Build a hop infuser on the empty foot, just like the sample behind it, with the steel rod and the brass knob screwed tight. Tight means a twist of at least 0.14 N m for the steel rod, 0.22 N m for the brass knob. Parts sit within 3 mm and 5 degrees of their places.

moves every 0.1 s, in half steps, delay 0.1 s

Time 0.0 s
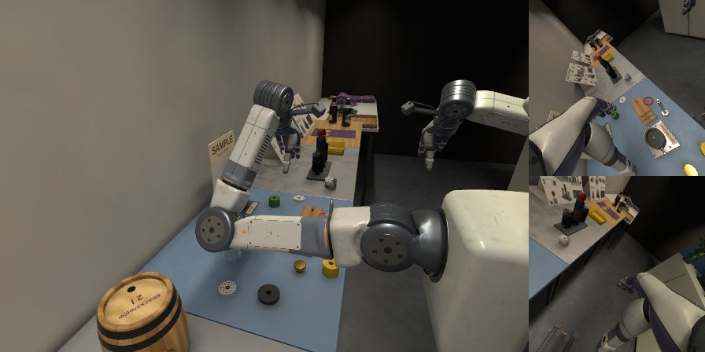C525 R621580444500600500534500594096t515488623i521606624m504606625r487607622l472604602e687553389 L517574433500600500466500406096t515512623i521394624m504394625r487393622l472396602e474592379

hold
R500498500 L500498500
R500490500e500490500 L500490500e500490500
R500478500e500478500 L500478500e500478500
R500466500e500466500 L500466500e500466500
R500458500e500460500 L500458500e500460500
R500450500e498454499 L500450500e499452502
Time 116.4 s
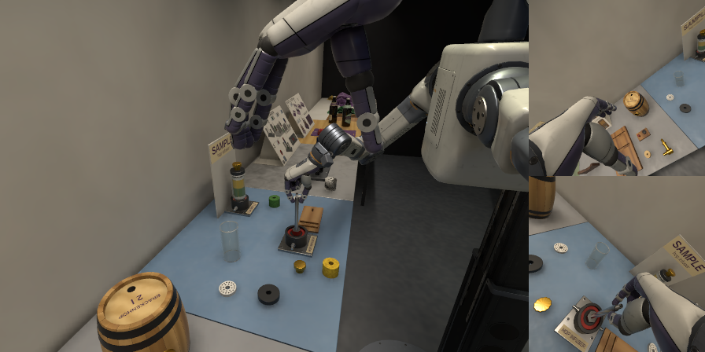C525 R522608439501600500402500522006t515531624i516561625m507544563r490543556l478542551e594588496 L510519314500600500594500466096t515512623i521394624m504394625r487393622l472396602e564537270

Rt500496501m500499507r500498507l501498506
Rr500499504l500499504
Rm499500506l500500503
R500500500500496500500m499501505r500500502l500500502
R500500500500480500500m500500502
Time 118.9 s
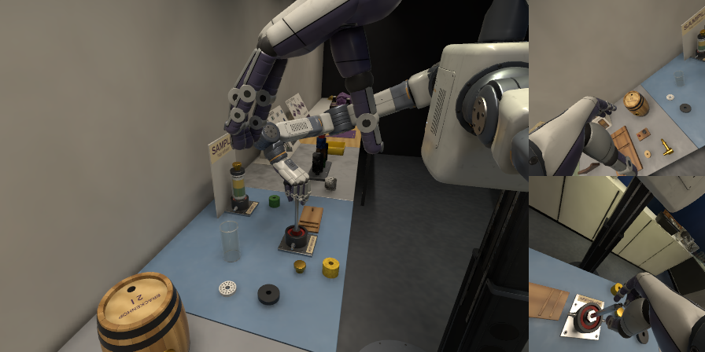C525 R522608438500600500583500444015t515526625i515569625m506543574r490541565l478539560e566560495 L510519314500600500594500466096t515512623i521394624m504394625r487393622l472396602e564537270

Rt500506500i499495500
hold
Rt500506500i500495500
Rt500505500i501494500
Rt500505500i501494500
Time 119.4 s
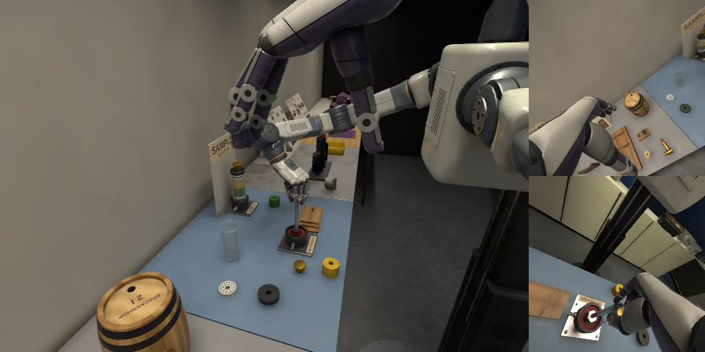C525 R522608439500600500583500443007t515532625i515564626m506543574r490541565l478539560e566560495 L510519314500600500594500466096t515512623i521394624m504394625r487393622l472396602e564537270

Rt500505500i500494500
Rt500505500i500494500
Rt501505498i501495498
Rt502514494i503486494m500500497r500500498l501501498
Rt502523490i504478490r500500497
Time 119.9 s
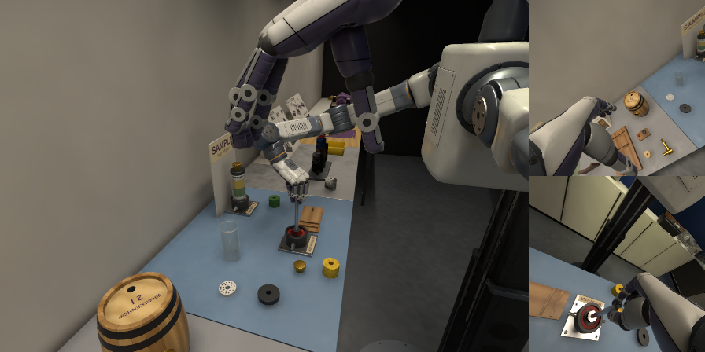C525 R522608438500600500582500443000t515536625i516558626m506543574r490541565l478539560e566560495 L510519314500600500594500466096t515512623i521394624m504394625r487393622l472396602e564537270

Rt503525489i504476489m500500497l501501497
Rm500500497r500500497
Rm500500497r500500497l500500498
Rm500500497l500500498
Rt506524490m500500497r500500497l500500498
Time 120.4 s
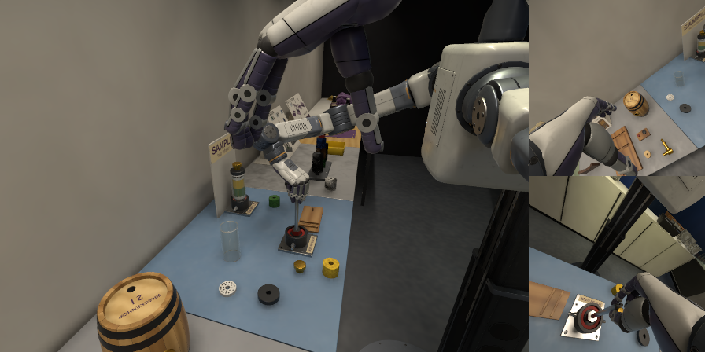C525 R523609439500600500582500443000t513537624i517557625m506544569r490541561l479540556e566560495 L510519314500600500594500466096t515512623i521394624m504394625r487393622l472396602e564537270

hold
R500500500502508501500m500500497r500501497l500501498
R502498501500524503500
R502498501499544502500t507524490m500500497r500501498l500501498
R502500501500560500500
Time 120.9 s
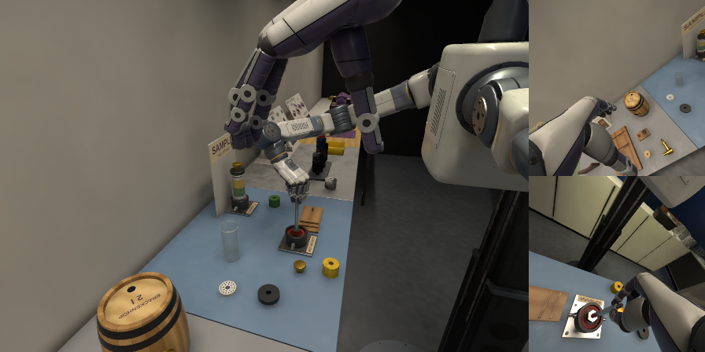C525 R523609439499600500572501431000t513537624i517557625m506544565r490542557l478541552e569562498 L510519314500600500594500466096t515512623i521394624m504394625r487393622l472396602e564537270

R502500501500572500500e546514545
R500500503500576500500m500501499r499501499l500501499
R502500501500578500500
R502500501499578502500
R500500500499578502500
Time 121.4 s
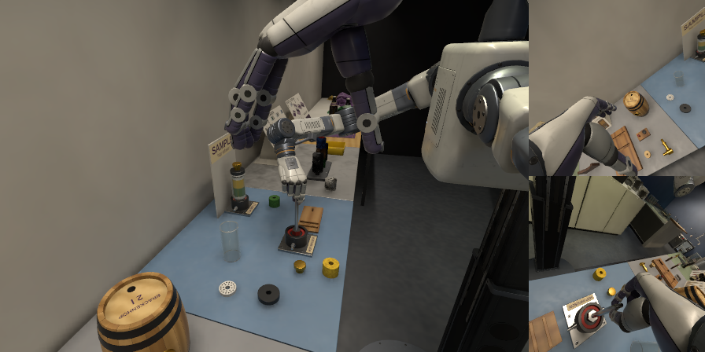C525 R522609439500600501515501401000t513537624i517557625m506545563r489542556l478542551e581566509 L510519314500600500594500466096t515512623i521394624m504394625r487393622l472396602e564537270

R500500500500578500500t509524490r500501500
R500500500500578500500
R502500501499578502500
R502500501499576502500
R502500501500578500500
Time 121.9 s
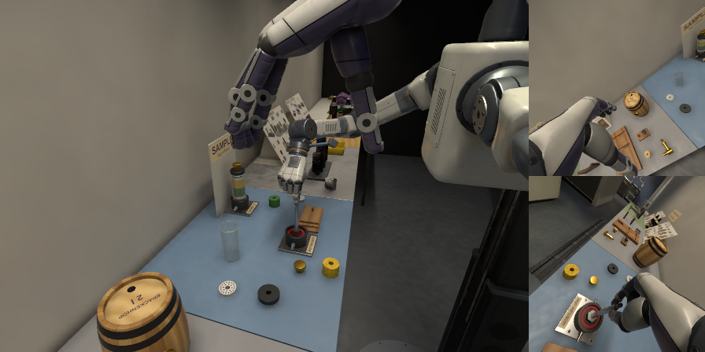C525 R522609439500600501448500414000t514537624i517557625m506545563r490543556l478542551e593570515 L510519314500600500594500466096t515512623i521394624m504394625r487393622l472396602e564537270

R500500500500578500500
R501500498500578500500
R501500498502578501500
R500500497503578500500
R500500497501578498500e486540454
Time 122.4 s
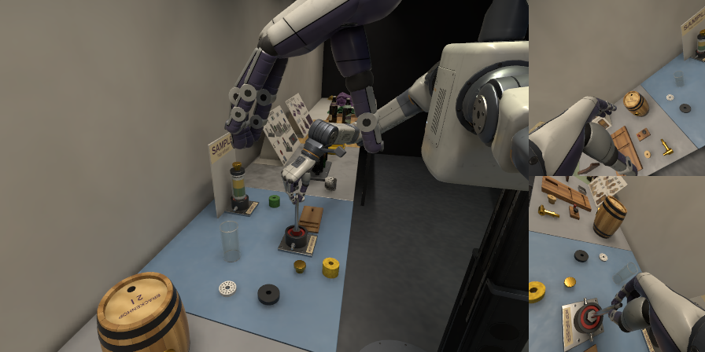C525 R522609439500600501406500467000t515537624i517557625m506545563r490543556l478542551e597578510 L510519314500600500594500466096t515512623i521394624m504394625r487393622l472396602e564537270

R500500497500578500500
R498500499500570500500
R498498499501556498500
R498500499501536498500
Rt509525489
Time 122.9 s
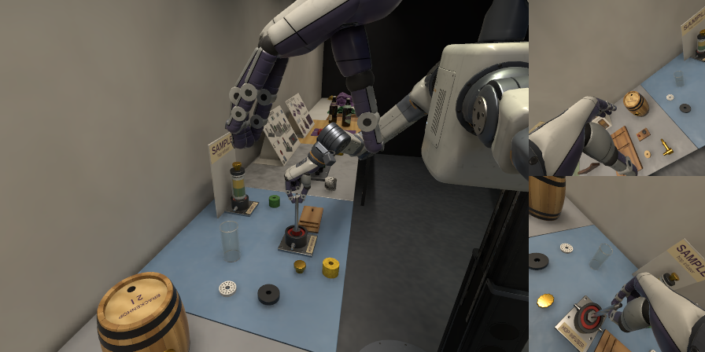C525 R523609439501600499402501520000t515537624i517557625m506545563r490543556l478542551e594586498 L510519314500600500594500466096t515512623i521394624m504394625r487393622l472396602e564537270

hold
hold
R497498497501500498500t504513496i501488496
Rt499500500i500499500
R498500496t499498500i500502500
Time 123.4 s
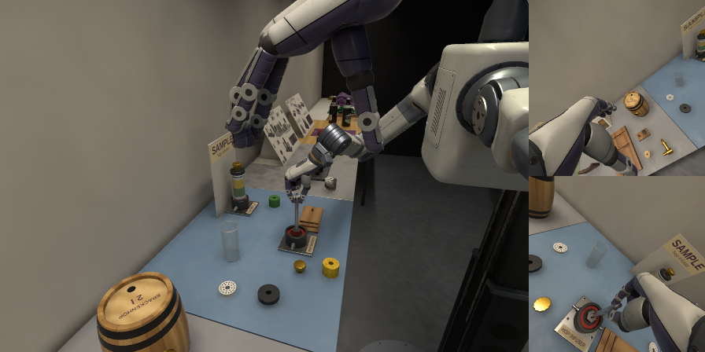C525 R522608439501600500403501522001t516535625i517557625m506545563r490543556l478542551e593587498 L511519314500600500594500466096t515512623i521394624m504394625r487393622l472396602e564537270

Rt499497500i500504500
Rt500491499i499510499m500500502r500499502l500499501
R500500500t500490499m500497504r500500504l501498505
Rt500493500i498506500m500498508r500499505l500499503
Rm500499507r500499503l501498505
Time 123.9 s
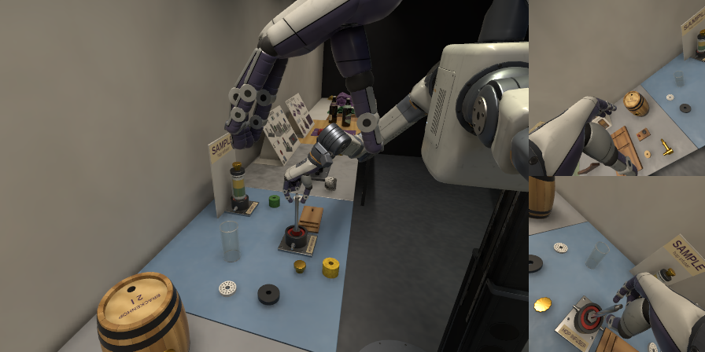C525 R522608439501600500402501522015t515525624i516567625m506542567r490542560l478541554e593587497 L510519314500600500594500466096t515512623i521394624m504394625r487393622l472396602e564537270

R500500500500490500500t500500501m500501506r500497504l501499504
R502500501500472500500m500500502
R502500501500446500500m500500502r500499503l500500502
R502500501500422500500m500501502r500500502e516456564
R499500502500410500500r500500502l500500501
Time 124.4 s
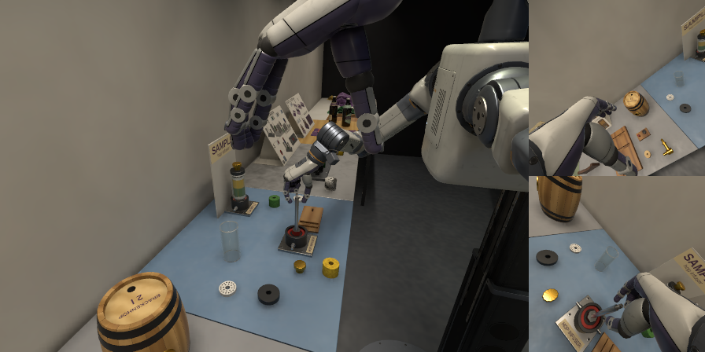C525 R523608439501600501401501487016t515525625i515568625m506543573r490540564l478539559e595582506 L510519314500600500594500466096t515512623i521394624m504394625r487393622l472396602e564537270

R497500500499404502500
R498502499497402500500
R500502500498402499500
R500500500498404499500
R500498500497402500500
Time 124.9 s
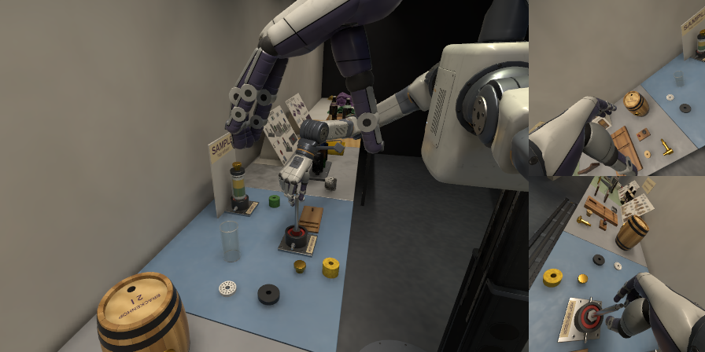C525 R523609439500600502444502417016t515525625i515568625m506543574r490540566l479539559e592569516 L510519314500600500594500466096t515512623i521394624m504394625r487393622l472396602e564537270

R500500500497402500500
R500500500498402499500
R500500500498402499500
R501500498500402500500
R500500497500404500500
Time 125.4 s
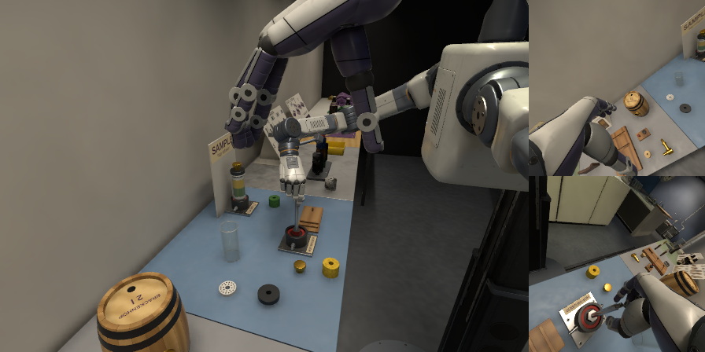C525 R523609439499600500527501404016t515525625i515568625m506543574r490540566l479539559e579564508 L510519314500600500594500466096t515512623i521394624m504394625r487393622l472396602e564537270

R498498499501402498500
R498498499501414498500
R500500500501432498500
R502502501501456498500
R500500503
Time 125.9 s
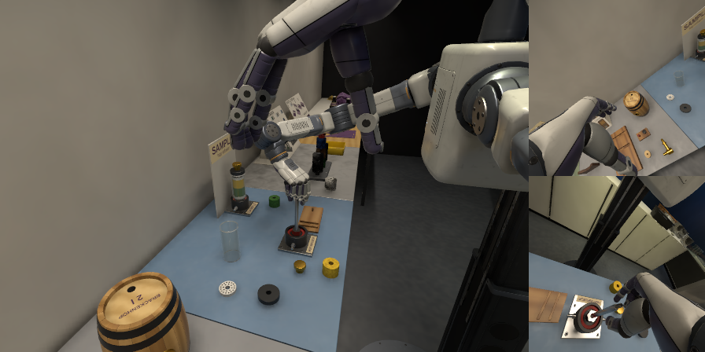C525 R522608439499600500581500441016t515525625i515568625m506543574r490540566l479539559e566559496 L510519314500600500594500466096t515512623i521394624m504394625r487393622l472396602e564537270

hold
R500500500500500500500
Rt501507499i500496500
hold
Rt500506500i500496500
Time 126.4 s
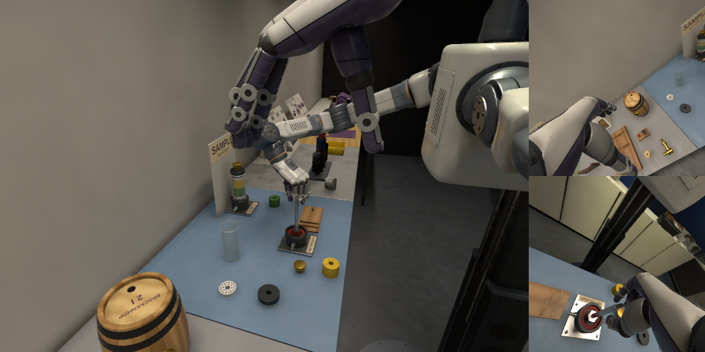C525 R523608439500600500582500443010t515530624i515565625m506543574r490540566l479539559e566559496 L510519314500600500594500466096t515512623i521394624m504394625r487393622l472396602e564537270

Rt500503500i500496500
Rt500503500i500496500
Rt500504500i500495500
Rt500504500i501495500
Rt500504500i501495500
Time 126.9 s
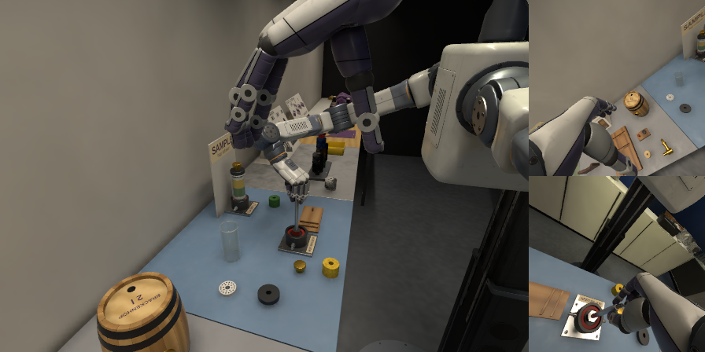C525 R523609439500600500582500443002t515535624i516560626m506544574r490540566l479539559e566559496 L510519314500600500594500466096t515512623i521394624m504394625r487393622l472396602e564537270

Rt500501500i500499500
Rt500509497i501490497m500500499r500501499l500500499
Rt502518493i503482492m500500497r500500497l500500497
Rt503525489i505475488l501500497
Rm500500497r500500497
Rt502524490m500500497r500500497l501501498
Rm500500497l500500498
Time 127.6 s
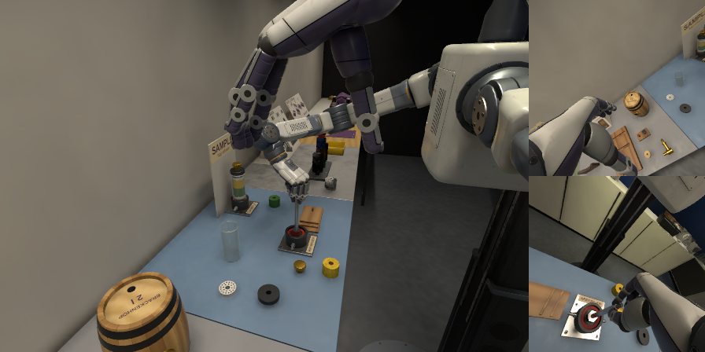C525 R523609439500600500582500443000t516537624i516558625m506544570r490540562l479540556e566559496 L510519314500600500594500466096t515512623i521394624m504394625r487393622l472396602e564537270

Rm500500497r500500497l500500498
Rm500500497r500501497l500500498
R500500500502502501500
R500500500502514501500m500500497r500501498l500501498
R500500500500532500500
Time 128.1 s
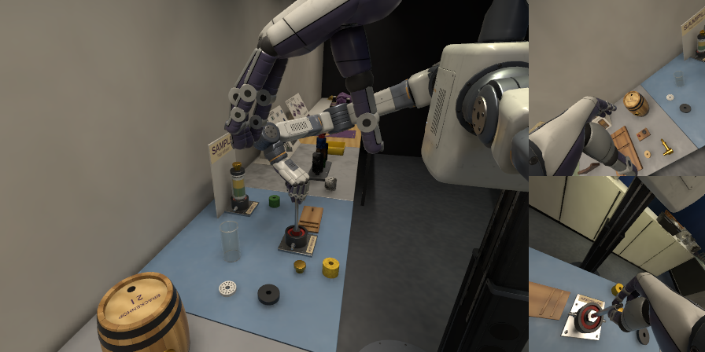C525 R523609439499600500580501440000t516537624i516558625m507544566r490541558l479540553e566559496 L510519314500600500594500466096t515512623i521394624m504394625r487393622l472396602e564537270

R500500500500552500500m500500497r500501498l500501498e531508534
R499500502500568500500
R499500502499574502500
R499500502499578502500t505524490m500501499r500502499l500501500
R499500502500578500500
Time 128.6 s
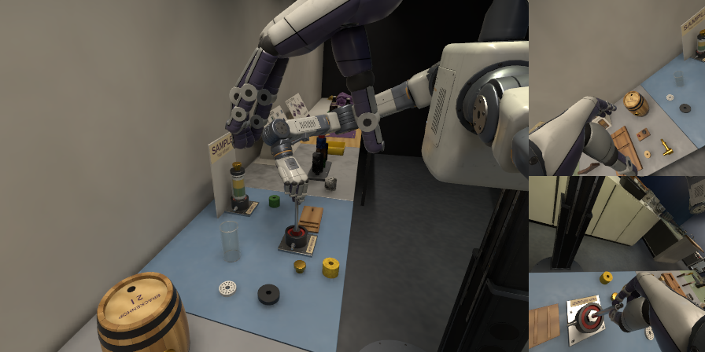C525 R523609439499600501534501406000t514537624i516557625m507544563r490542556l478541551e577563507 L511519314500600500594500466096t515512623i521394624m504394625r487393622l472396602e564537270

R497500500500578500500
R497500500499576502500e551508538
R499500502499578502500
R499500502500578500500
R499502502500576500500
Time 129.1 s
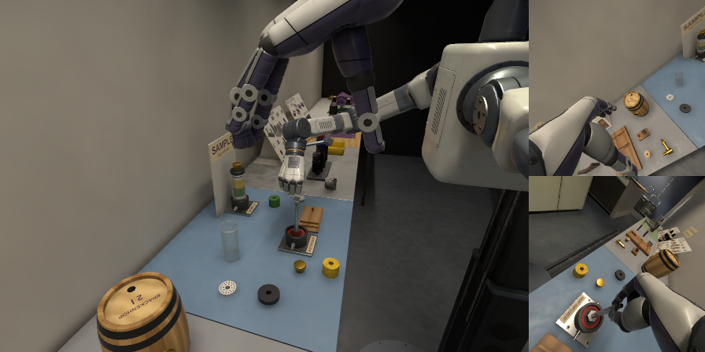C525 R523609439500600501467501406000t514537624i516557625m507545563r490543556l478542551e589566515 L511519314500600500594500466096t515512623i521394624m504394625r487393622l472396602e564537270

R499502502500578500500
R499500502500578500500
R499500502500578500500
R499502502500576500500
R499502502500578500500
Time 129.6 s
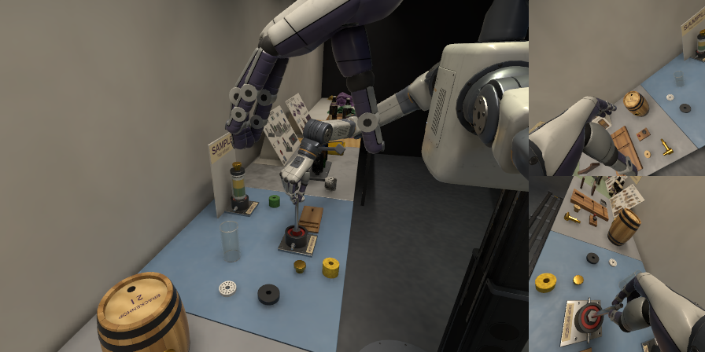C525 R523609439501600500414501448000t514537624i516557625m507545563r490543556l478542551e595572514 L510519314500600500594500466096t515512623i521394624m504394625r487393622l472396602e564537270

R499500502502578501500
R497500500502578501500t506524490i505477490
R497500500500574500500
R499500502500562500500
R499500502501546498500
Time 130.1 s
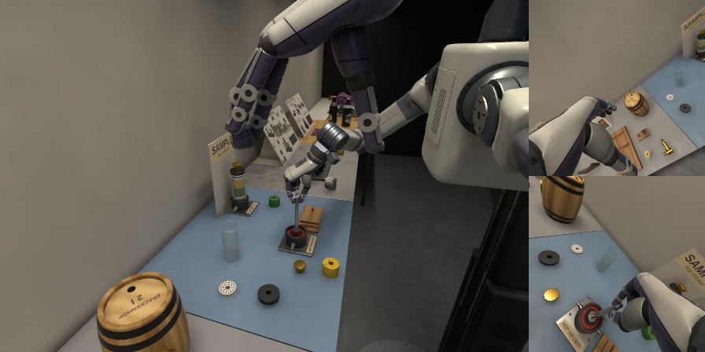C525 R523609439500600499401500510000t515537624i516557625m507545563r490543556l478542551e594583502 L511519314500600500594500466096t515512623i521394624m504394625r487393622l472396602e564537270

R497500500503526500500
hold
hold
Rt504519493i503483493
Rt501507498i501494498
